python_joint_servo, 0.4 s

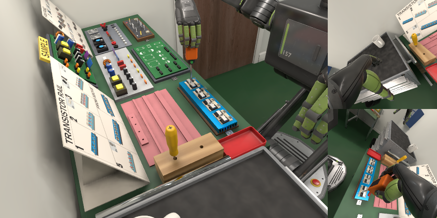R joints 132 69 -104 111 129 -75 -28, 375 -232 1021, 2 -1 -100, 31 95 0, 35, tips 17 20 124, 22 72 125, 5 70 125, -12 67 122, -27 67 109. L joints 102 50 -46 98 76 -115 38, 457 288 1124, 0 0 -100, -100 0 0, 96, tips 15 12 123, 21 -106 124, 4 -106 125, -13 -107 122, -28 -104 102. Torso joints 275. Base. Camera 814 425 1431, -30 -67 -68, -87 49 -10
right.servo_j([2.306, 1.211, -1.817, 1.930, 2.260, -1.314, -0.494])
right.gripper.move(0.035)
right.move_thumb(0.017, 0.020, 0.124)
right.move_index(0.022, 0.072, 0.125)
right.move_middle(0.005, 0.070, 0.125)
right.move_ring(-0.012, 0.067, 0.122)
right.move_little(-0.027, 0.067, 0.109)
left.servo_j([1.781, 0.875, -0.810, 1.702, 1.330, -2.007, 0.669])
left.gripper.move(0.096)
left.move_thumb(0.015, 0.012, 0.123)
left.move_index(0.021, -0.106, 0.124)
left.move_middle(0.004, -0.106, 0.125)
left.move_ring(-0.013, -0.107, 0.122)
left.move_little(-0.028, -0.104, 0.102)
torso.move(0.275)
base.move(0.000, 0.000, 0.000)

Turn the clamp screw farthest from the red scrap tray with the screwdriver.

right.servo_j([2.202, 1.140, -1.765, 1.806, 2.393, -1.447, -0.845])
right.gripper.move(0.020)
right.move_thumb(0.008, 0.061, 0.107)
right.move_index(0.021, 0.050, 0.118)
right.move_middle(0.005, 0.060, 0.122)
right.move_ring(-0.012, 0.059, 0.120)
left.servo_j([1.781, 0.874, -0.811, 1.701, 1.329, -2.007, 0.668])
